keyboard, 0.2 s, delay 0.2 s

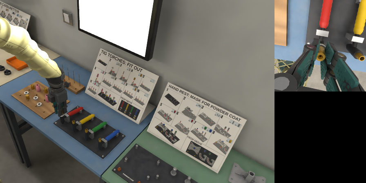R -310 915 882, 1 100 1, 75 0 -66, 14. Base. Camera 1026, 6 64 76, 100 -10 0

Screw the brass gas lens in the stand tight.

> a1 z15
